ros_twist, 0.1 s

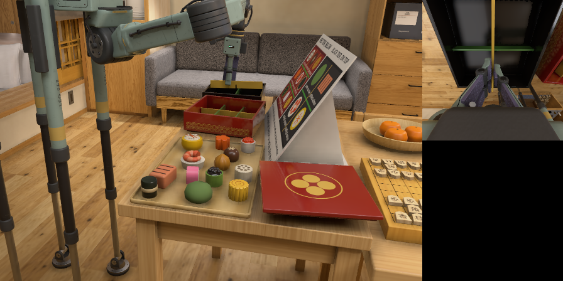R 546 227 844, -9 0 -100, 0 -100 0, 3. Base. Camera 751 -1067 1133, -18 91 -37, 98 21 2

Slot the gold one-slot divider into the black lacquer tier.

twist: {linear: {x: -0.003, y: -0.006, z: 0.000}, angular: {x: 0.00, y: 0.00, z: 0.05}}
gripper: {position: 0.000}
cmd_vel: {linear: {x: 0.000, y: 0.000}, angular: {z: 0.00}}
